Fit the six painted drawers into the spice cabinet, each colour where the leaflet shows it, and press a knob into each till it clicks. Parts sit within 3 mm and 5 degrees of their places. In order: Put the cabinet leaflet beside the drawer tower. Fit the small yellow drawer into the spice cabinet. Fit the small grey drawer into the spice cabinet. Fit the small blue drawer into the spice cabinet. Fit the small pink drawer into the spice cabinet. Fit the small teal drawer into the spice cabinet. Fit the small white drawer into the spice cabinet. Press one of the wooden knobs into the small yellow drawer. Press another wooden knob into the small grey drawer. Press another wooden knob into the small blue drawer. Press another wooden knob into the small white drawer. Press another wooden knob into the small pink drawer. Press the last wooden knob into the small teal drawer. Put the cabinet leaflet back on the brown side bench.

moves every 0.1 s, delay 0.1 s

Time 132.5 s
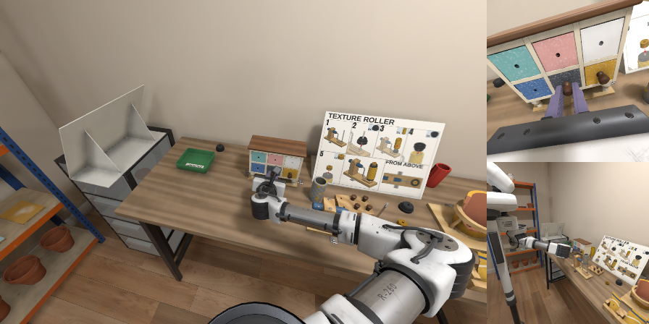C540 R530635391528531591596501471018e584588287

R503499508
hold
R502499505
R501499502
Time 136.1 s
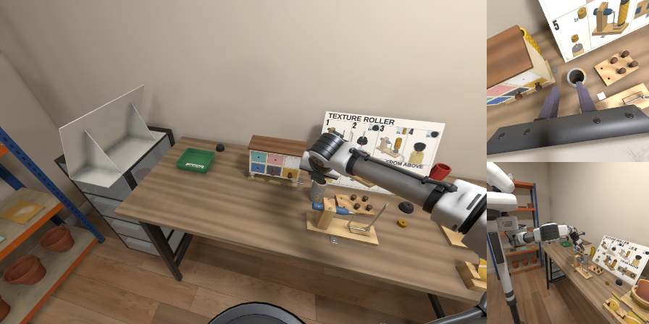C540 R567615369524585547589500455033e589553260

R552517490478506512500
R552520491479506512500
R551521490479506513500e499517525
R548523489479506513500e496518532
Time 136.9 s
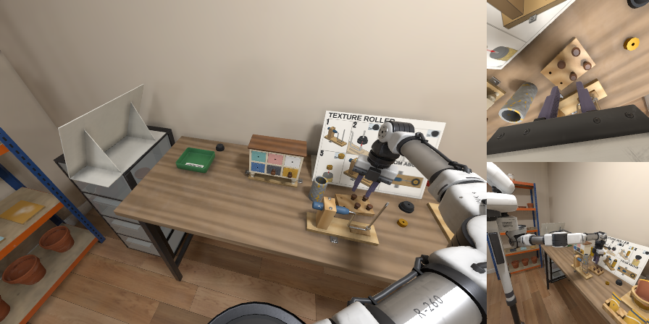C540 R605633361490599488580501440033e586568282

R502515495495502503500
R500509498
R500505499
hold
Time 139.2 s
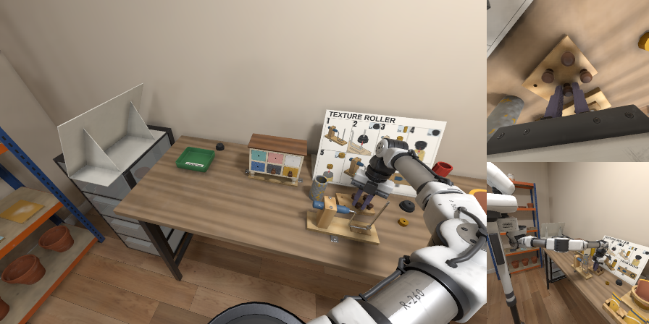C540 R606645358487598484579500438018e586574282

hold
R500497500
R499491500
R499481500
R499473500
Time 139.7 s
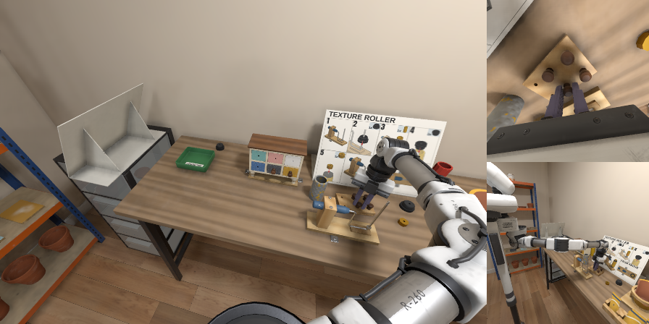C540 R606643358487598484579500438018e586573282

R500476500
R500487499
R500497499
R500500500
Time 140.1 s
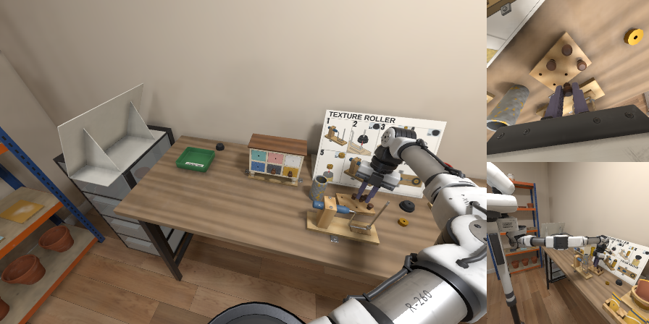C540 R605635358487598484579500438018e586570281

hold
R496500501501500499500
R490499503503499499500
R479492507506498498500
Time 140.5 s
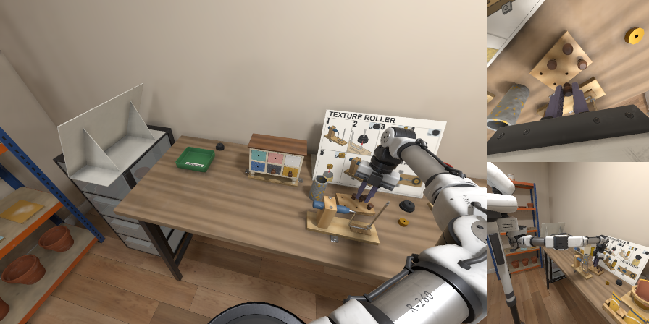C540 R604635358488598485579500439018e587569280

R466482509510498497500e505485479
R455471511514498495500e505477474
R451462512516497494500e503474474
R451458513517496494500e501474478
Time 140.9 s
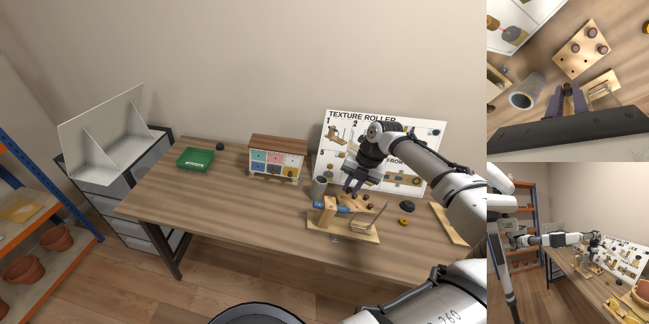C540 R590626362494600500581505441018e588564273

R452458512518496494500e499475480
R451461512519497493500e497477482
R450465513520496492500
R447471513521495490500e500496493
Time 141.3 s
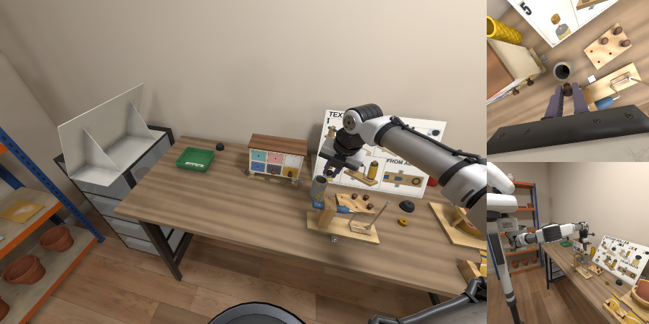C540 R569609367504597526584510447018e588553265

R445478513522496489500e500499498
R444489513523496489500e498496506
R444500513523496488500
R446512513523496488500
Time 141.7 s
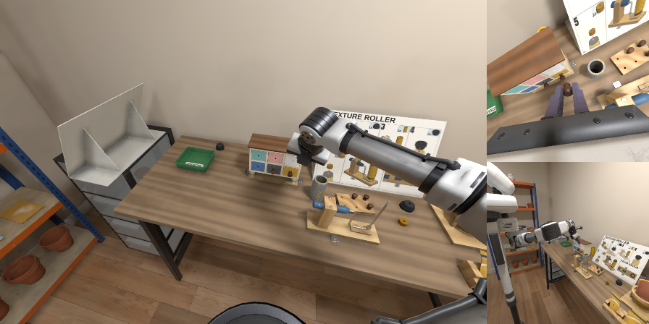C540 R547602372516582555589512456018e587551264

R449524513522496488500
R454533514521497488500
R458539515521498488500
R462542516520498488500
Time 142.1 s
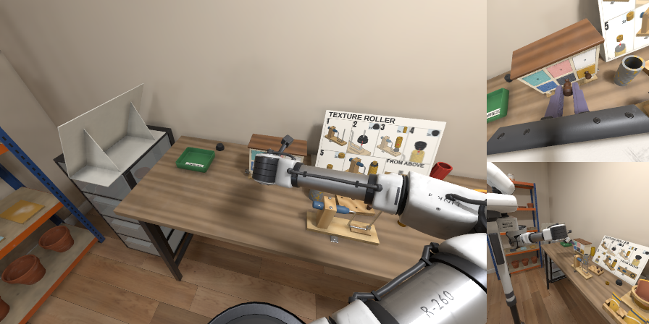C540 R525615378526555579593507464018e583559285

R467543517519498489500
R475538518517498490500
R485529520514499491500
R493517520510500493500
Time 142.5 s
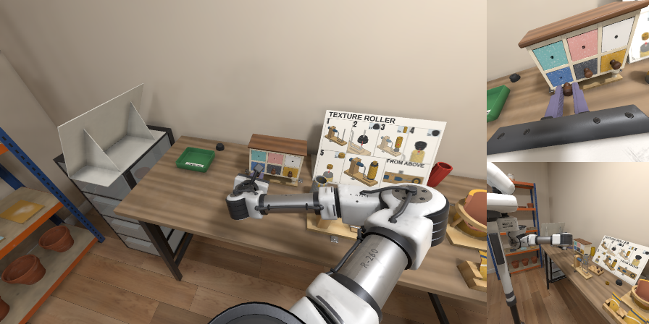C540 R514630384530533590595503468018e575573301

R499507517506500496500
R502502512
R503500507
R502500504
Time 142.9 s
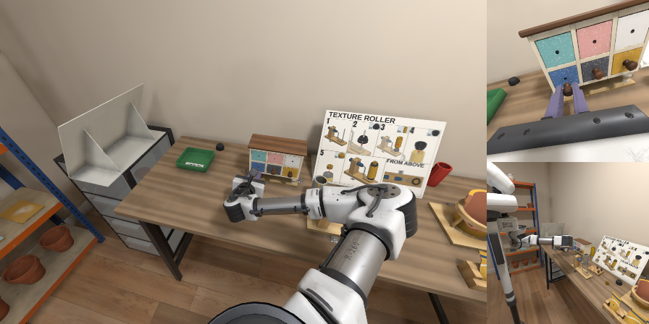C540 R514633391531524592595500468018e571579307

hold
hold
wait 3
R500499503500499500500
R501499506499498500500
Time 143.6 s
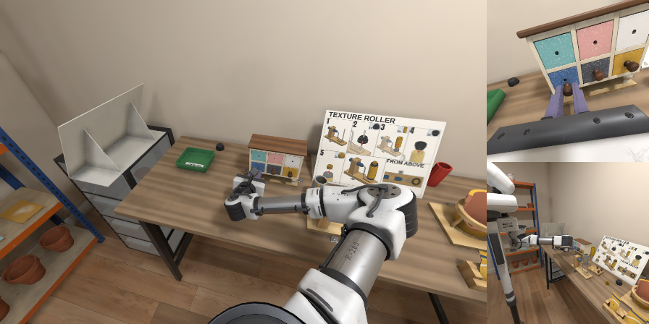C540 R514633392531524592595500468018e571579307

R501499507
R501500506
R501500504
R501500503
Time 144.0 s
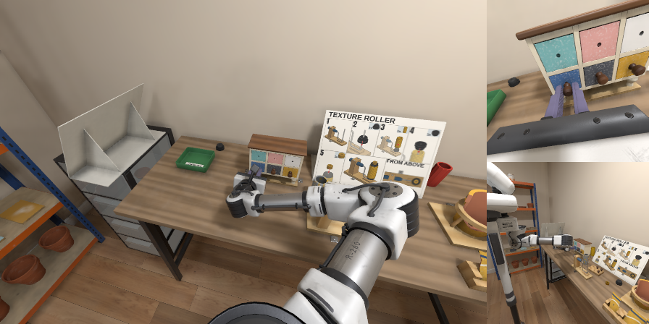C540 R514633394530525592595500469018e571578307

R501500503
R501500503
hold
hold
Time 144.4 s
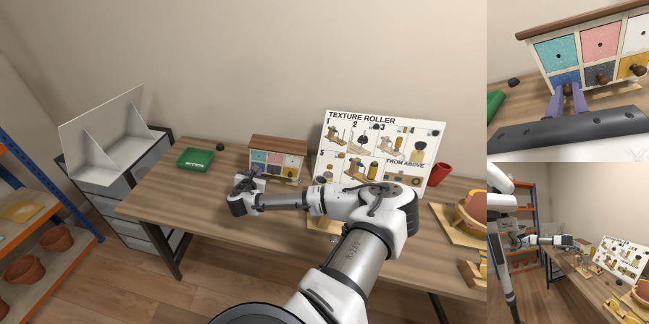C540 R514633395530525592595500469018e571578307

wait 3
R502500504
R502500507
R502500508
R503500508
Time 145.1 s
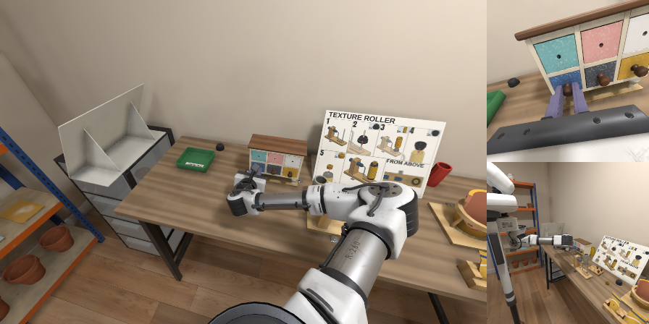C540 R514633396530526592595500469018e570578308

R502499507
hold
R502500503
R501500500
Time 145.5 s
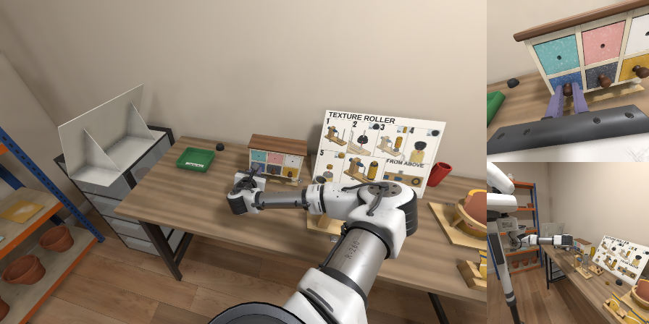C540 R515633396530526592595500469018e570578308

R501500498
R500500496
R499500496
R500500497
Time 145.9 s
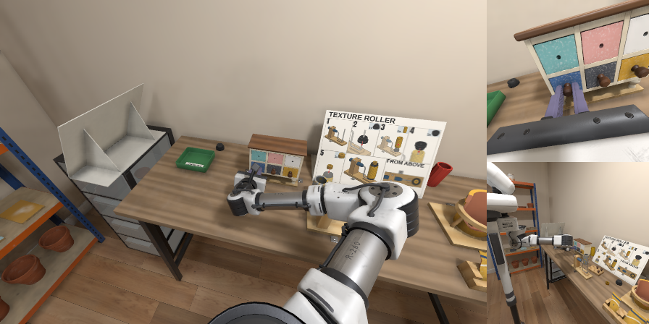C540 R515633395530525592595500469018e571578307

hold
hold
hold
R501500503
R502500506
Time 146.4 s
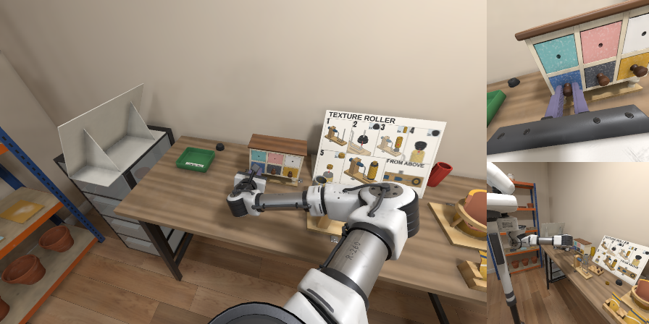C540 R515633395529525592595500470018e571578307

hold
R501500501500500500515
hold
hold
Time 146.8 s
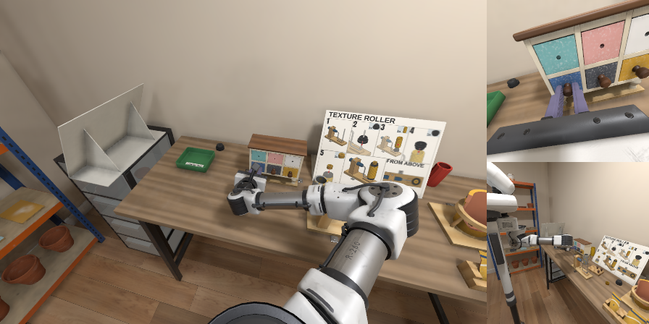C540 R515633396529525592595500470018e571578307

hold
hold
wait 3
R498500496
R497500490500501501500
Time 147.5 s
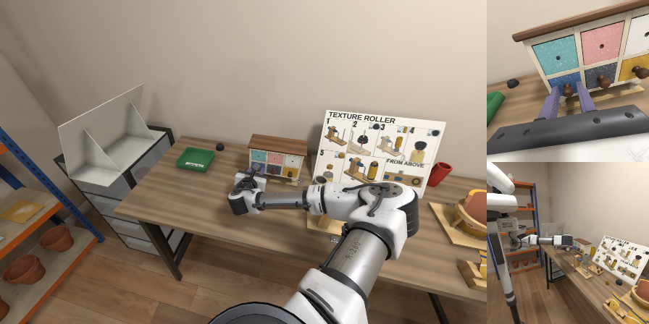C540 R515633396529525592595500470033e571578307

R497500480500501504500
R499500473498501509500
R512497471496503519500
R527492475494506528500
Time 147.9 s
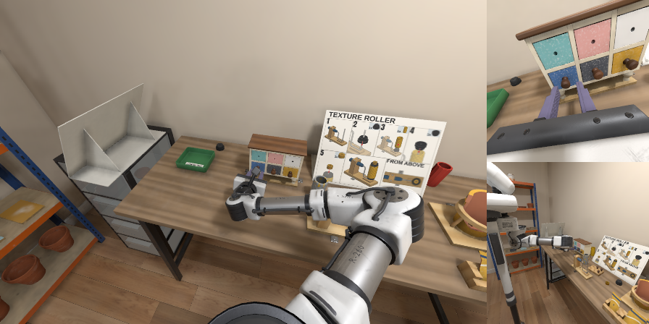C540 R514633387528530591594508468033e576579300

R540486479492508532500
R545482482491509531500
R548479485492510530500
R549478487492511529500e517480439
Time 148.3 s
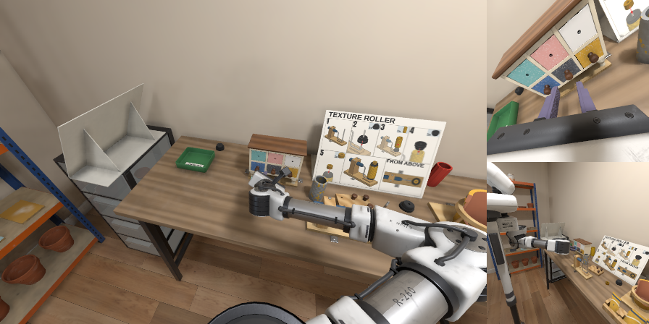C540 R528628380522548585581539457033e587577280

R551478489491512527500e510476447
R551478490490512526500
R552481491490513526500
R552483491489514526500
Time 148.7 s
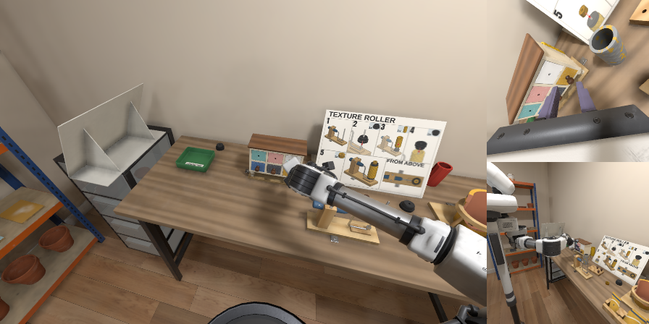C540 R549618375513565575553559439033e592569258

R553486491488515525500
R553488491487516524500
R553494491486518524500
R553500491486519523500e501506505
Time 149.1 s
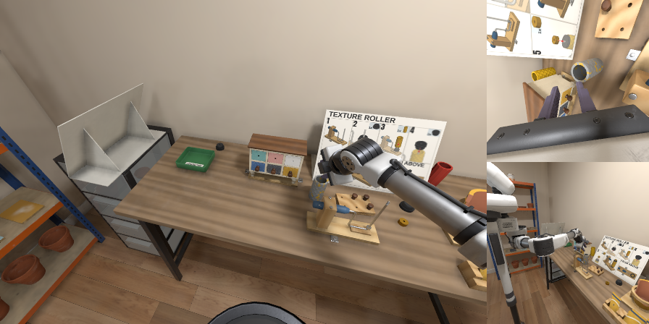C540 R574611371500581559511559420033e593566248

R553508493485519522500e501507513
R552515494484520521500e500507521
R548525494483520520500e499510527
R544532494482520518500e498512532
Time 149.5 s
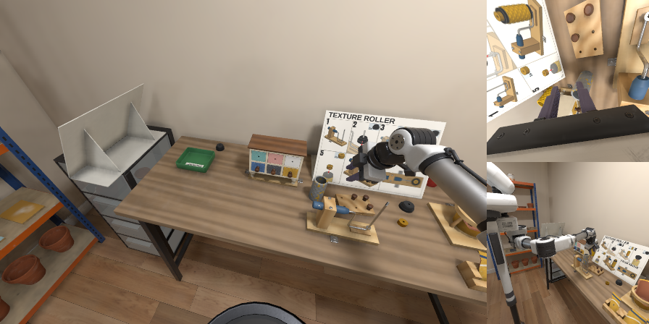C540 R596616368487590542471537412033e593569255

R536537496483519516500e497514535
R526538498484518513500
R514534500488514509500
R504525501491509505500
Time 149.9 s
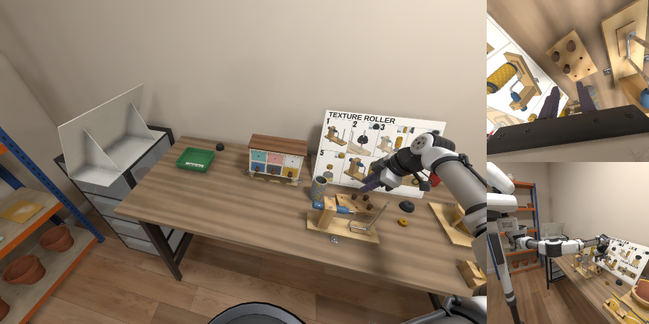C540 R609631366475594525443507418033e591576269

R500516501495505502500
R499509502
hold
R499501501
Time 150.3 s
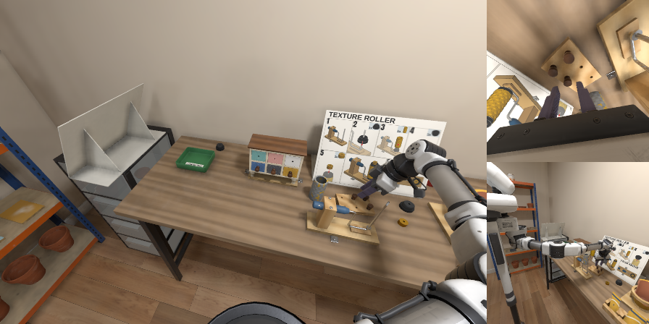C540 R609636367473594521438500421033e590578271

hold
hold
hold
R500502500502500502500
R499505501504499504500
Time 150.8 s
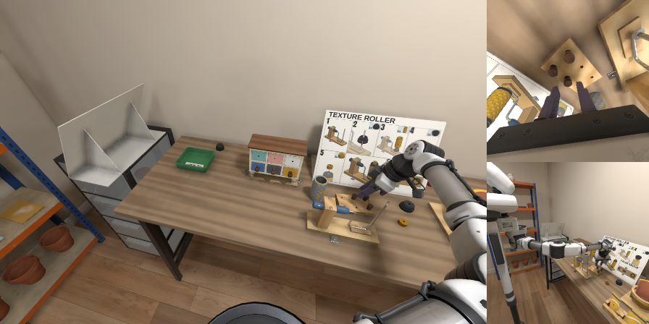C540 R609637367473594521438500421033e590579271

R498510501506499507500
R496514502507499509500
R495516503e500514499
R494515505502500503500e499507503
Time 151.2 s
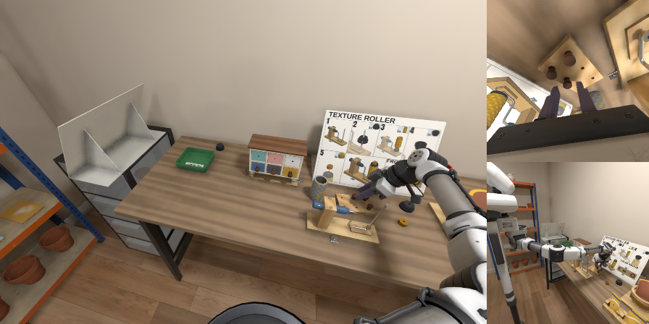C540 R608640367465590527439500421033e591584270

R494511505e499504503
R497508502
R499503501
hold
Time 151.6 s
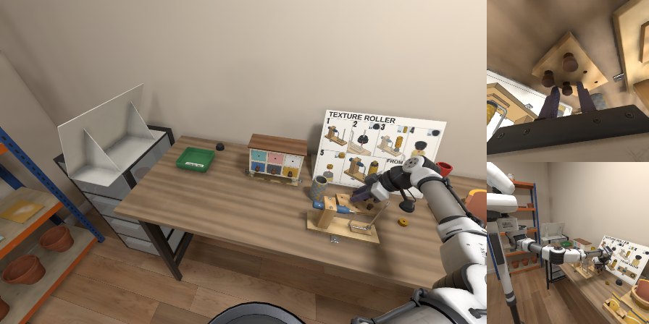C540 R606645369463588529439500421033e590586270

R500500500500500500467
R500500500
hold
hold
hold
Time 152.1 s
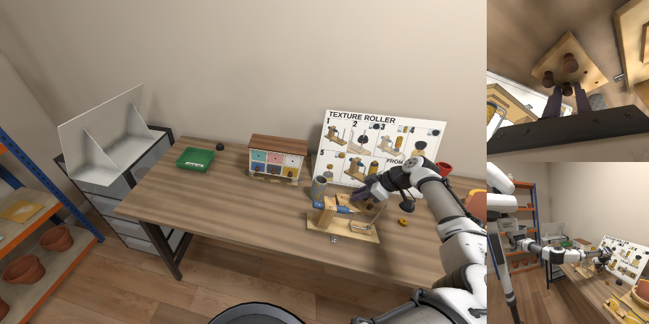C540 R606645369462588529439500421018e590587271

hold
R500499500
R500494500
R499487500
R499477500
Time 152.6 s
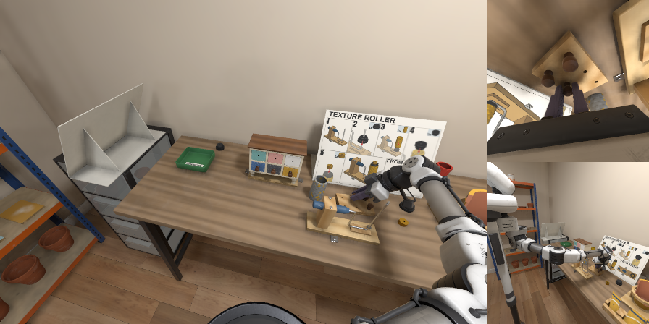C540 R606644369463588529439500421018e590586270

R499472500
R500479501
hold
R500500500
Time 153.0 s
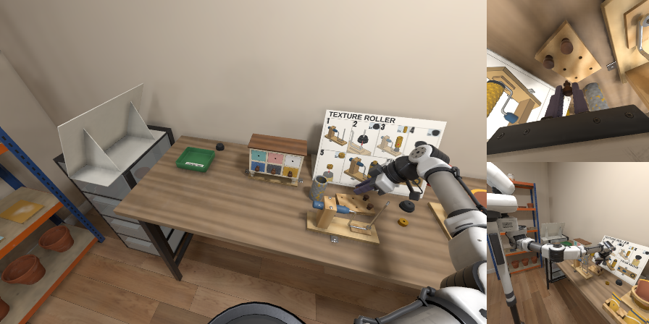C540 R606635369463588529439500421018e591582270

hold
R499499500
R494497501502498498500
R487493501505495496500e503495486
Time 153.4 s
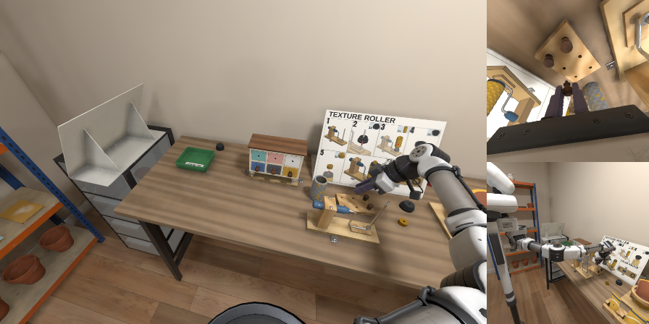C540 R605635369463588529439500421018e591582270

R476481502510491493500e506490478
R467469503514487489500e506487472
R462461502517483486500e504486469
R460460501519481483500e503487468
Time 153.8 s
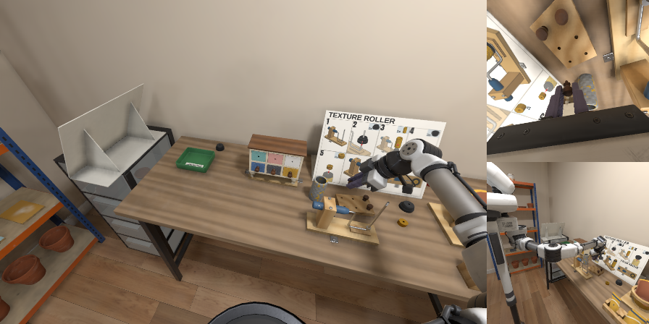C540 R593624370470587540456525413018e593577259

R458466500521479481500e502490470
R457471501521478478500e501492473
R457483501521478475500e501498477
R458493502521478473500e500501481
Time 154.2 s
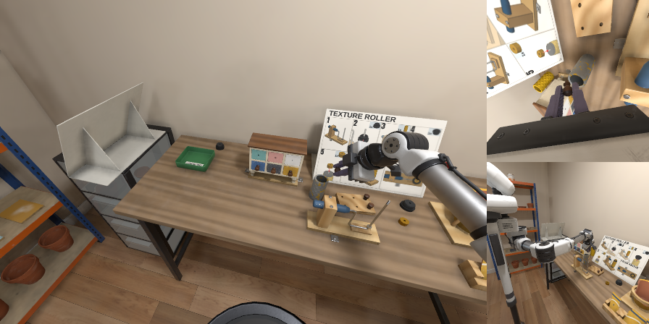C540 R577611371481581555490554416018e593572250

R459502502520479472500
R459510501519480470500
R461513502518481469500
R461516503517482468500
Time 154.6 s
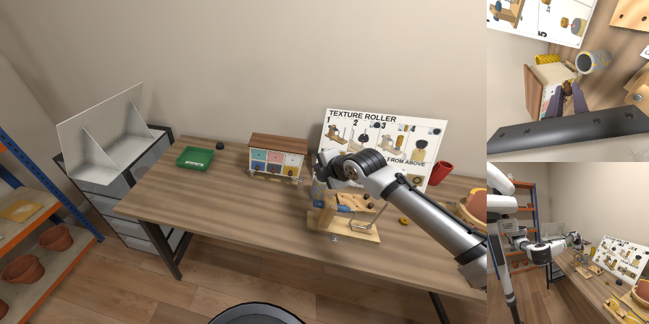C540 R558613371495567574545568442018e594574243

R464515507516483466500
R468511511516485465500
R478505518514488468500
R488500522511491473500
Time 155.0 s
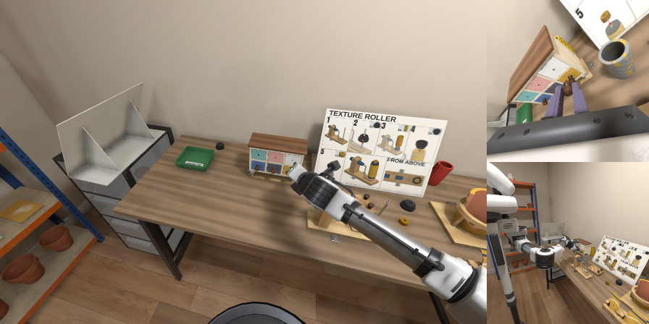C540 R546618374503551586580550467018e594580248

R497498521506495483500
R502499516503498492500
R504499510
R503499506
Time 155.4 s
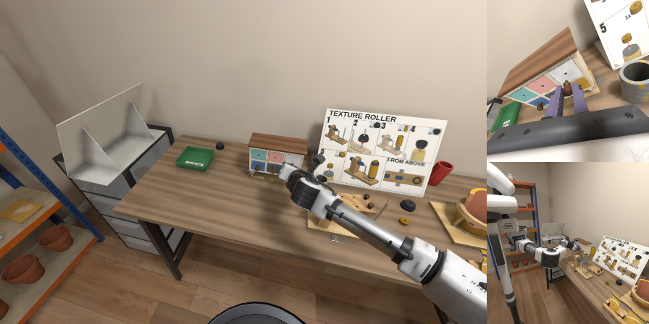C540 R545618382508543590591534476018e593583257

R501499503
hold
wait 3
R501501504
R502501507
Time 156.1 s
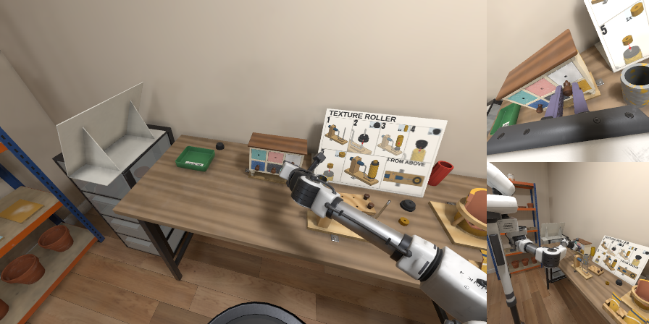C540 R545617383508543590591534476018e593583258

R502501508
R502500506
R502500504
R502500503
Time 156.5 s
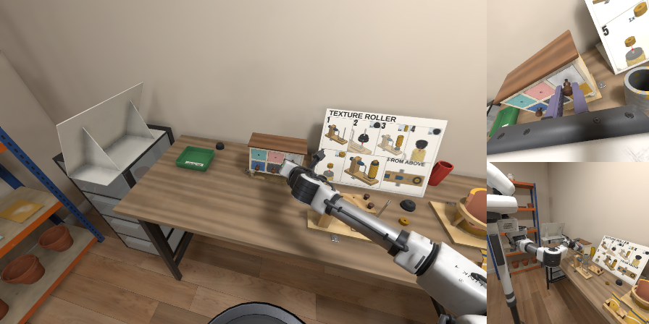C540 R546618386508543590591534476018e593583260

R501500504
R501500504
R501500503500500500500
hold
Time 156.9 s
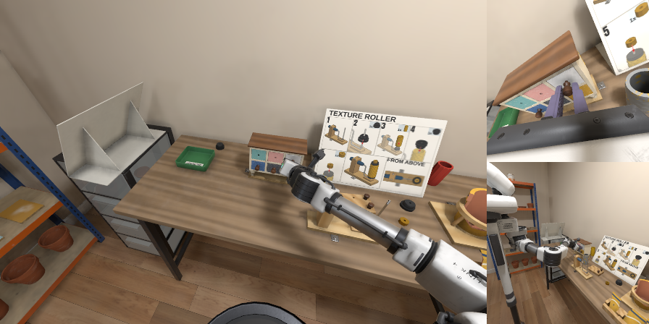C540 R546618387508543590591534476018e593583261

hold
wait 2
R502499505
R502499506
R503499508
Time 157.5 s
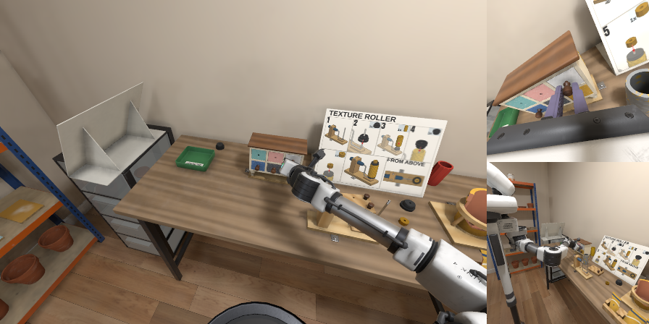C540 R546618387507543590591534476018e593582261

R503499508
R503499507
hold
R502500504
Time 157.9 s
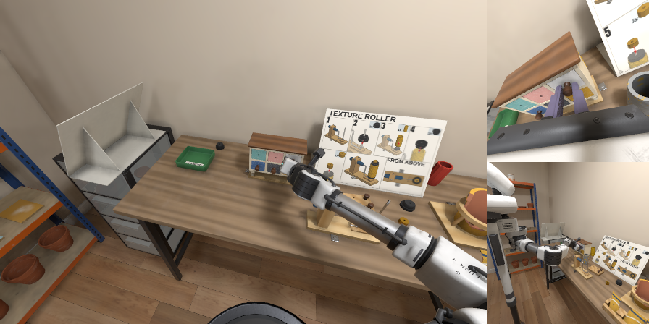C540 R546617389507543590591534476018e593582262

R501500501
R501500499
R500500497
R500500497
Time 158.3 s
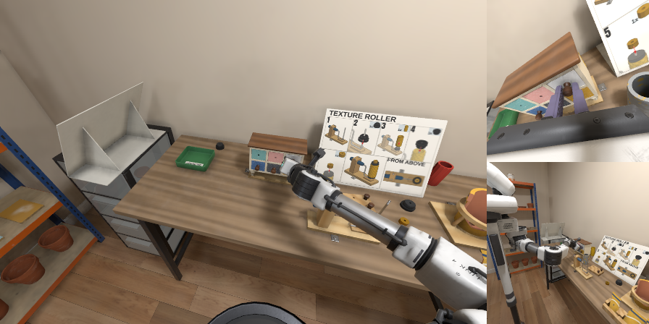C540 R547617388507543590591534476018e593582261

R500500498
hold
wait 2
R501500502
R502500505
